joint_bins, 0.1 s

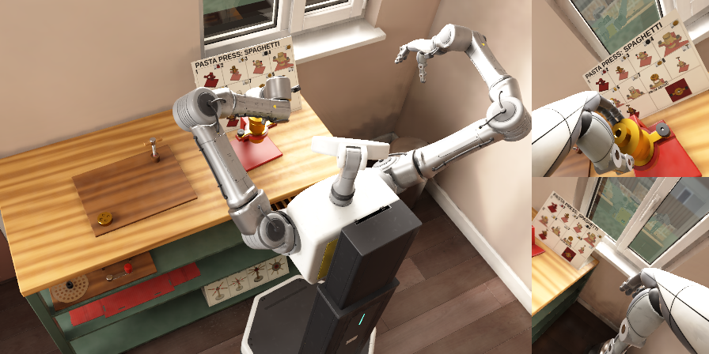R joints 42 147 -50 101 -31 55 155, 384 -544 348, 0 0 -100, 100 0 0, 104, tips 9 -10 133, 25 112 135, 7 113 135, -11 113 131. L joints 129 42 -102 123 84 -71 115, 556 -28 211, 0 1 -100, -99 -14 0, 60, tips 12 -12 134, 26 -88 136, 7 -88 135, -11 -44 64. Torso joints 580. Base. Camera -575 711 1554, 51 -36 -78, -51 -86 6

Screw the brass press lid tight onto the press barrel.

128 128 128 128 128 128 128 255 128 128 128 128 128 128 128 128 128 128 128 128 120 139 131 130 123 152 85 111 128 128 128 128 128 128 128 128 128 128 128 128 128 128 128 128
